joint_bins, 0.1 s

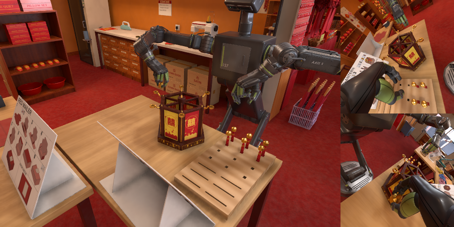R joints 108 62 -106 97 133 -76 -73, 419 -243 186, 0 0 -100, -22 98 0, 17, tips 15 29 124, 25 62 126, 6 61 125, -10 43 56, -22 41 51. L joints 108 71 -92 119 110 -65 -13, 400 217 237, 0 1 -100, -49 87 1, 24, tips 15 -27 124, 24 -67 125, 6 -66 126, -10 -40 66, -22 -39 60. Torso joints 408. Base. Camera 1169 531 626, -63 -59 -50, -68 73 0

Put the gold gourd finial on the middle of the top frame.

128 113 134 121 131 124 131 7 128 128 128 128 128 128 128 128 128 128 128 128 128 128 128 128 128 128 128 128 128 128 65 128 128 128 128 128 128 128 128 128 128 128 128 128 128 128 128 128 128 128
